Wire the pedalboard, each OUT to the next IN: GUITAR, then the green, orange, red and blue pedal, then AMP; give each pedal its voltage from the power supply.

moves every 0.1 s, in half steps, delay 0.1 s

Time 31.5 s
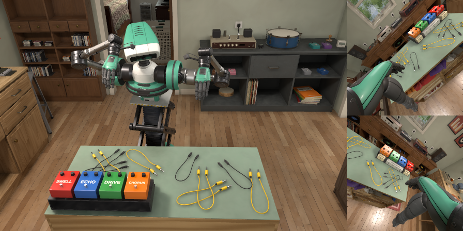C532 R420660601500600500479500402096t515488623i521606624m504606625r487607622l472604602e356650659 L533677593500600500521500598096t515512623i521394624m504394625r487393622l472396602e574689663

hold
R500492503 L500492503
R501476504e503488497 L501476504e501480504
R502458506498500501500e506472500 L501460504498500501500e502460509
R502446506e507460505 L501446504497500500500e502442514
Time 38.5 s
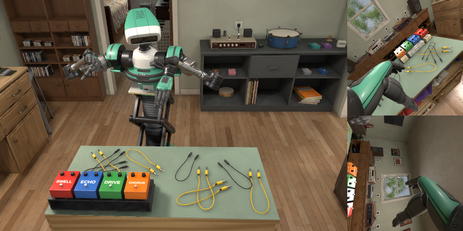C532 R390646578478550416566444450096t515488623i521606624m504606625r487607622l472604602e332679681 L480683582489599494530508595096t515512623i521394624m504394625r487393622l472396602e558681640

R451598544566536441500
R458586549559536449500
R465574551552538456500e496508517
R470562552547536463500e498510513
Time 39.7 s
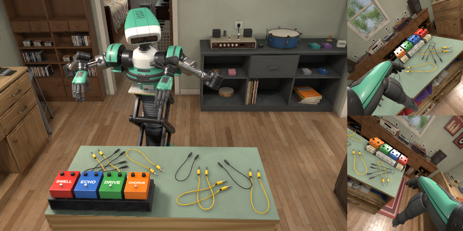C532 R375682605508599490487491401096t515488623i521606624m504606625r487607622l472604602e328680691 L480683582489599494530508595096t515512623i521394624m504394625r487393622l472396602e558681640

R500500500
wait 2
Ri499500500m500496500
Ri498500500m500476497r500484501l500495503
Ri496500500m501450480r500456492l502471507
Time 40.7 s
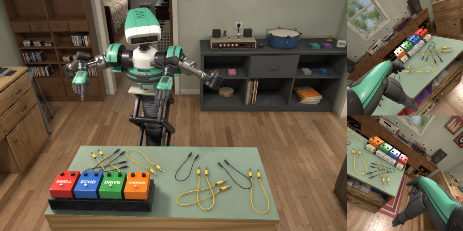C532 R375682605508599490487492401072t515488623i515604624m506545581r490540578l478539580e328680691 L480683582489599494530508595096t515512623i521394624m504394625r487393622l472396602e558681640

Rm500499495l500501491
Rr500500498l501500498
Rl501500498 Li499500500m500504500
Rr500500499 Li498500500m500524497r500516501l500505502
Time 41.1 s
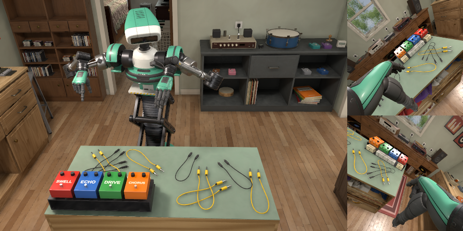C532 R375682605508599490487492401071t515488623i515604624m506544575r490540567l479538562e328680691 L480683582489599494530508595096t515512623i521394624m504394625r487393622l472396602e558681640

Li496500500m501550480r500543492l502529507
Rl500500499 Li495500500m502553456r502561465l506557491
Lm502532458r503546448l507557463
Lm501511476l504530455
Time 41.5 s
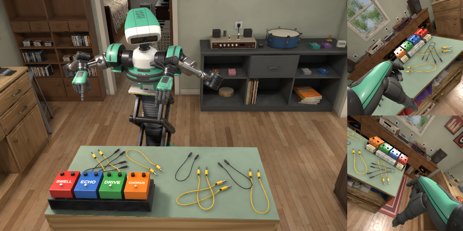C532 R375682605508599490487492401071t515488623i515604624m506544575r490540566l479539560e328680691 L480683582489599494530508595077t515512623i517394624m505446603r488441610l474430608e558681640

Lm500502493r501503482l500506469
Lm500501495l500500491
Lr500499496l501500496
B502501501
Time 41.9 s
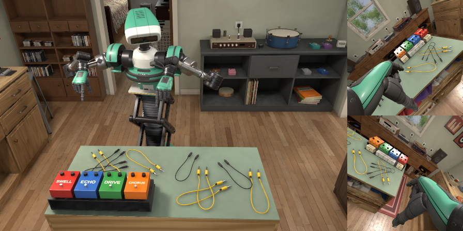C532 R375682605508599490487492401071t515488623i515604624m506544575r490540566l479539560e328680691 L480683582489599494530508595071t515512623i515396624m506456577r490461570l478461562e558681640

Lr500500498 B506502502
Lr500500499 B512504504
B517506506
B522507507
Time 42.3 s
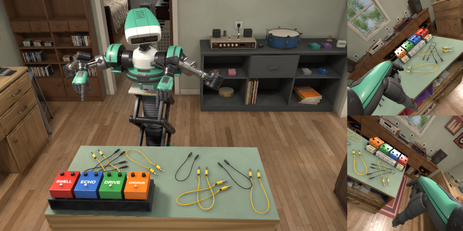C532 R376682602508599490488491401071t515488623i515604624m506544575r490540566l479539560e329680687 L481682580490599494529509595071t515512623i515396624m506456575r490460566l479461560e558681638

B527509509
B531511510
B534512511
B537512513
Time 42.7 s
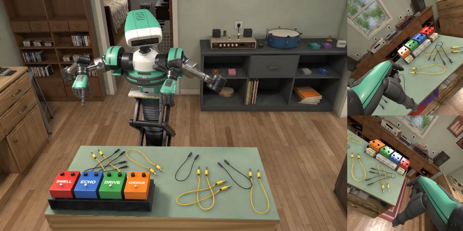C532 R381682586508599491491491401071t515488623i515604624m506544575r490540566l479539560e332681668 L487682567490599494526509596071t515512623i515396624m506456575r490460566l479461560e563681626

B540513514
B541514514
B542515514
B542514514
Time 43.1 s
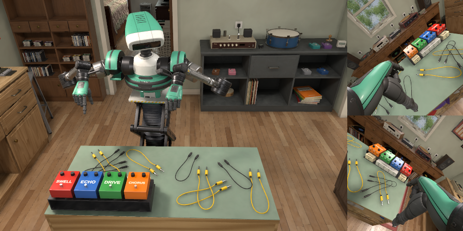C532 R388682565508599491495492400071t515488623i515604624m506544575r490540566l479539560e336681644 L495683550490599494522508597071t515512623i515396624m506456575r490460566l479461560e569681613

B541514514
B540514513
B538513512
B535512512
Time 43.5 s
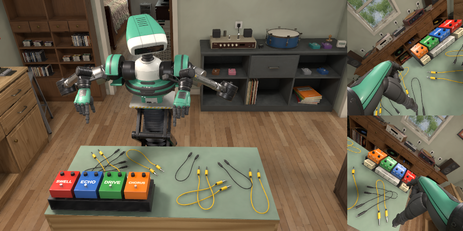C532 R396682547509599491498492400071t515488623i515604624m506544575r490540566l479539560e340681627 L503683536490599493519508598071t515512623i515396624m506456575r490460566l479461560e573681602

B531511511
B528509509
B523507508
B518506506
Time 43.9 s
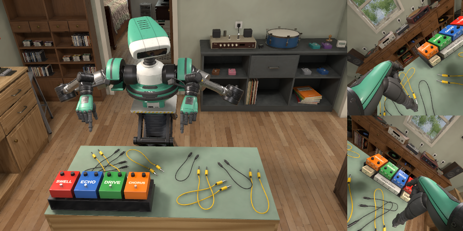C532 R403682529509599492502492400071t515488623i515604624m506544575r490540566l479539560e345680606 L511683522490599493515508598071t515512623i515396624m506456575r490460566l479461560e579681590

B513505504
B508503503
hold
hold
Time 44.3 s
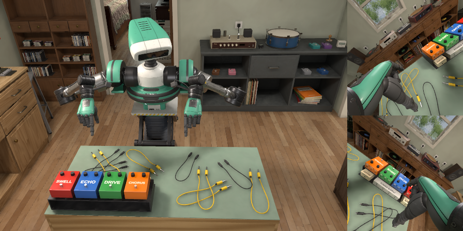C532 R406682523509599492503492400071t515488623i515604624m506544575r490540566l479539560e346680601 L514683517490599493514508599071t515512623i515396624m506456575r490460566l479461560e581681587

hold
hold
hold
R512514498500498500500t500502500i500499500
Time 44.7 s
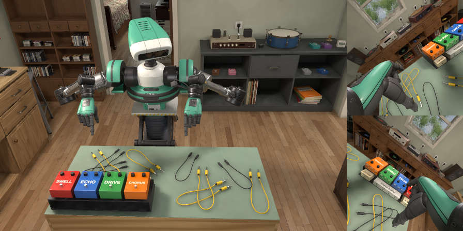C532 R406682524509599492503491400071t515488623i515604624m506544575r490540566l479539560e346680601 L513682518491599493514509599071t515512623i515396624m506456575r490460566l479461560e581681588

R523532499503496500500t500505502i500495502
R537550500504492499500t500522505i500478504m500500497r500501498l500501498
R548562498506490500500t500507501i500497500m500500499r500501500l500501500
R558576498506488500500i500502498m500500501
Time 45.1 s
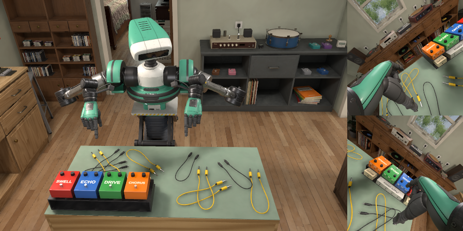C532 R412690524510599494507494400051t515501626i515589628m506544573r490541565l479539559e348684599 L513683518491599493514508599071t515512623i515396624m506456575r490460566l479461560e581681588

R561586495506488500500t500497498i500504498r500500501l500500501
R556594495506490500500t500504498i500499499m500500501
R551598496504490502500t500505500i500496500
R544600497503492500500t500503499i500496498
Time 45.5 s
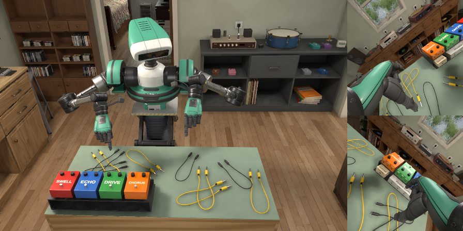C532 R424709523509600500515499401051t515502624i515592626m506544575r490541566l478539560e353693596 L514683518491599493514508599071t515512623i515396624m506456575r490460566l479461560e581681588

R539598493502494499500t500505495i500495496
R530592495502496499500t500507494i500494495
R521580497t500514500i500487500m500500498r500500498l500500498e510524505
R513560500t500498500i500500497m500500499r500499500l500499500
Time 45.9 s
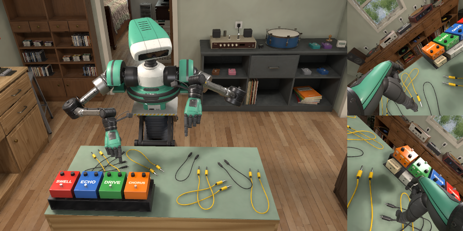C532 R432730522509600502520501402039t516509620i515584621m506544574r490541566l478539560e357700596 L514683518490599493514508599071t515512623i515396624m506456575r490460566l479461560e581681588

R507540502t500499498i500501499
R503522500t500508495i501493498m500500499r500500499l501500499
Rt499498497i499502498m500500501r500501500l501500500
Rt500502500i500498499m501500500r500500499l500500499
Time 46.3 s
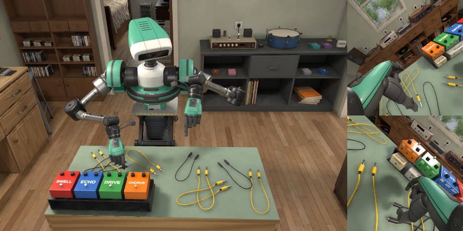C532 R433737522509600502519500402030t515516618i516578620m506544573r490540565l479539559e357702597 L514683518490599493514508599071t515512623i515396624m506456575r490460566l479461560e581681587

Rt501506499i501494498m500500497r500500497l500501498
R498502501t499496499i500504499m500500501r500500501l500500501
R499518498t499493499
R498536494501500502500
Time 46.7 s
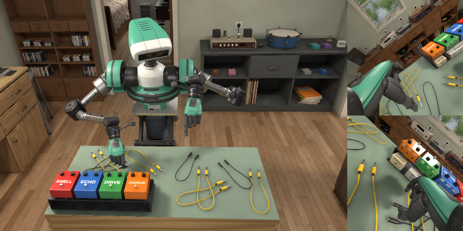C532 R433737522509600502519500402029t515517618i516577618m506544572r490540564l479539558e357702597 L514683518490599493514508599071t515512623i515396624m506456575r490460566l479461560e581681587

R498542494
R498534494498500501500t501501496i500498496
R502526493t501504495i500498498
R502518490t500505499i500496500m500500498r500500499l500500499
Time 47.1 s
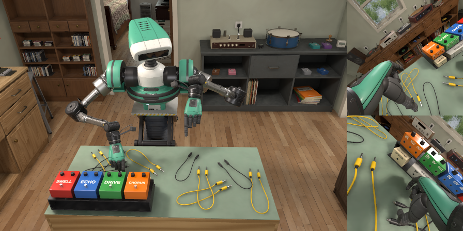C532 R433745521508600502520501402039t515509616i515584617m506544574r490540566l479539560e358705598 L514683518490599493514508599071t515512623i515396624m506456575r490460566l479461560e581681587

R502512493t500504494i500497493m500500499r499500500l500501500
R500514497t501506493i501495492
R499516498t502510494i502491494m500500501
R499510498t502509497i502490498
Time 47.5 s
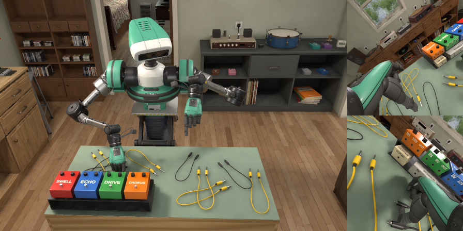C532 R433748519508600502520500402028t516517608i516577608m506544573r490540566l478540560e359706598 L514683518490599493514508599071t515512623i515396624m506456575r490460566l479461560e581681588

Rt501504500i501495500l500499500
Ri500496500
Rt500501500i500495500
hold
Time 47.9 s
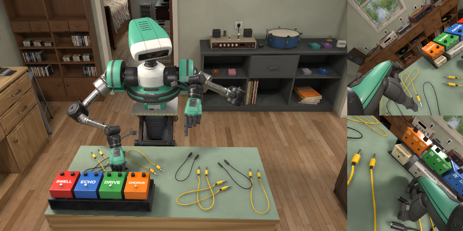C532 R433749519508600502520500402018t517523606i517568608m506544574r490540566l478539560e359706598 L514683518490599493514509599071t515512623i515396624m506456575r490460566l479461560e581681587

Rt500504500i500495500l501500500
Rt500505500i500496500
Ri500496500
Rt500504500i500496500
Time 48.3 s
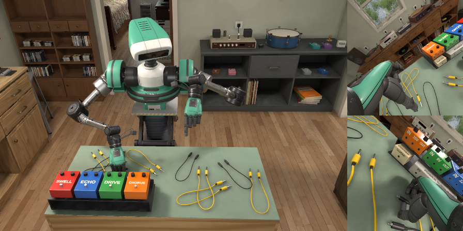C532 R433749519508600502520500402012t517526606i518563607m506544574r490540566l479539560e359706598 L514683518490599493514508599071t515512623i515396624m506456575r490460566l479461560e581681587

Rt500504500i500496500
Rt500504500i500496500
Rt500504501i500496501
Rt500504501i500496501
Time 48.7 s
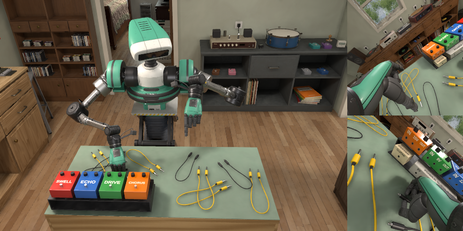C532 R433749519508600502520500402006t517530606i518559607m506544574r490540566l479539560e359706598 L514683518490599493514508599071t515512623i515396624m506456575r490460566l479461560e581681587

Rt501504500i501496500
Rt500501500i500497500
R500500503t501502498i501497498l500500499
R500486503t501506497i501494497m500500497r500500497l500500497
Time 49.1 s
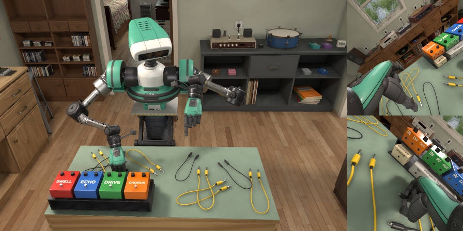C532 R433749519508600501520500402001t517533607i519556608m506544574r490540566l479539560e359706598 L514683518490599493514508599071t515512623i515396624m506456575r490460566l479461560e581681587

R500464503502500499500t501508496i501492495l501500497
R500438500500502494500i501492496m500500497r500500497
R502420499501502489500m500500497r500500497l501501497
R503400497503504479500t501507497m500500497e488470492
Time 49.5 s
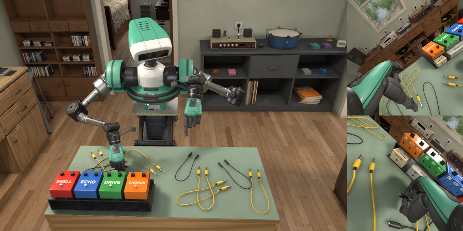C532 R433740519511599502519500402000t517535606i519555607m506544571r490540563l479539557e358703597 L514683518490599493514508599071t515512623i515396624m506456575r490460566l479461560e581681587

R505388496507506471500m500500497r500500497l500500498e485466492
R503382497507506465500m500500497r500501497l500500498
R504380499507508462500
R507378502506508461500m500500497r500501497l500501498
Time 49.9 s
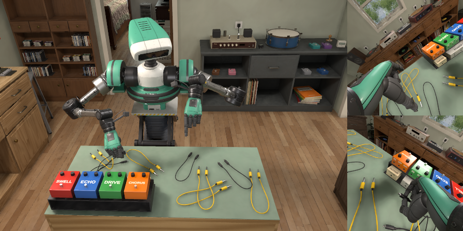C532 R434719519529596504515500401000t517535606i519555608m507544567r490540560l479540554e356698596 L514683518490599493514508599071t515512623i515396624m506456575r490460566l479461560e581681588

R507380505504508462500 L497500500t500498501i499500500
R504382502503506463500 L484512500501500504500t500495501i500504501m500500499r500500499l500500499
R504382499503506463500m500501498r500501499l500501499 L467524499503498510500t500498501i500502501r499500500
R506384498503506463500 L448540500504498515500t500496501i500503501r499500500
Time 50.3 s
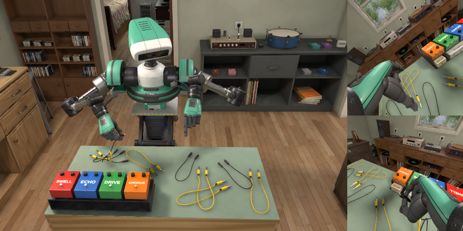C532 R437693519555584505509500400000t517535606i519555608m507544564r490541557l478541552e355694595 L512683518489599493514508599068t515511623i515398625m506456574r490460566l479461560e580682587

R510388499503508463500 L432550500506498519500t500487503i500512503m500500499r500500499l500500499
R508388501501508465500r500501499 L422558501507498523500t500498500i500502500m500500501r501500500l500500501
R507386499501506465500e510480478 L416564500506496526500t500496499i500503499m500500501l500500501
R504384499500506466500 L411570500506496526500t500495499i500503498r500500501
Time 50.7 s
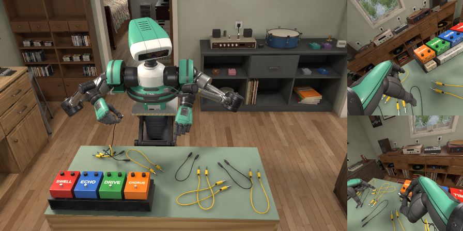C532 R439668519575566503504500400000t517535606i519555608m507545563r490542556l478541551e357691590 L498694518476597497512506599055t515502626i515407627m506456574r490460565l479461559e576689584

R504384499500508466500 L409572498506496526500i500505499
R504386499500508466500 L409572498506496526500t500493499i500507499
R504388499498506467500 L413570500506496526500t500491500
R504398499499506472500 L419562501504498523500t500496500i500504500
